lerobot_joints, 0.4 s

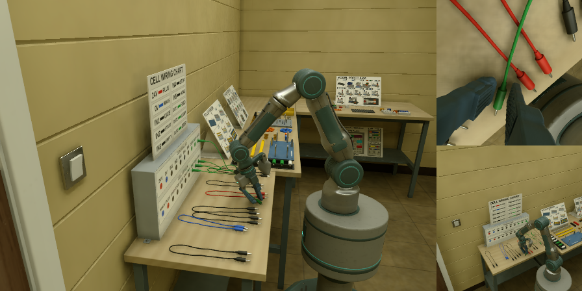R joints -22 21 121 -5 61 -108, 367 113 19, -32 -21 -92, -67 -64 38, 19. Torso joints 28. Base. Camera 125 1365 716, 30 -89 -34, -95 -32 0
{"j1.pos": -21.7, "j2.pos": 21.0, "j3.pos": 120.6, "j4.pos": -5.2, "j5.pos": 60.7, "j6.pos": -107.7, "grip.pos": 21, "t1.pos": 28.0, "forward.pos": 0.0, "left.pos": 0.0, "turn_left.pos": 0.0}

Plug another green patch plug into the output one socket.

{"j1.pos": -21.7, "j2.pos": 22.3, "j3.pos": 121.0, "j4.pos": -5.3, "j5.pos": 59.1, "j6.pos": -107.5, "grip.pos": 11, "t1.pos": 28.0, "forward.pos": -0.1, "left.pos": 0.0, "turn_left.pos": 0.0}
